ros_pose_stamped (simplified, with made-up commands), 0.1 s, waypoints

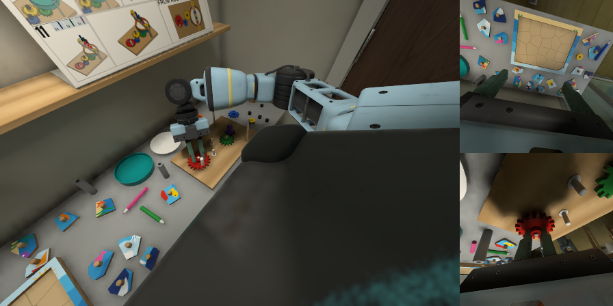R 453 -269 806, -39 28 -88, -57 -82 0, 20. L 490 249 1004, 0 0 -100, 0 100 0, 110. Base. Head -55 52. Camera 177 -62 1245, 36 -51 -78, -82 -58 0
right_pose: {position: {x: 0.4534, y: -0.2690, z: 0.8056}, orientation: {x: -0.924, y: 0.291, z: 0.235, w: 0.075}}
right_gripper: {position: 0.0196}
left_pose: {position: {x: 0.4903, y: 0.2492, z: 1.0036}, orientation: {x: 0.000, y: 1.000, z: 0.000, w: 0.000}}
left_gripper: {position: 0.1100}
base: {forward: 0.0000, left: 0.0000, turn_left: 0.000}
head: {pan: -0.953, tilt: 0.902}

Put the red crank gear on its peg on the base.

right_pose: {position: {x: 0.4534, y: -0.2690, z: 0.8000}, orientation: {x: -0.924, y: 0.294, z: 0.231, w: 0.075}}
right_gripper: {position: 0.0002}
left_pose: {position: {x: 0.4895, y: 0.2492, z: 1.0043}, orientation: {x: 0.000, y: 1.000, z: 0.000, w: 0.000}}
base: {forward: 0.0006, left: -0.0002, turn_left: 0.000}
head: {pan: -0.950, tilt: 0.900}
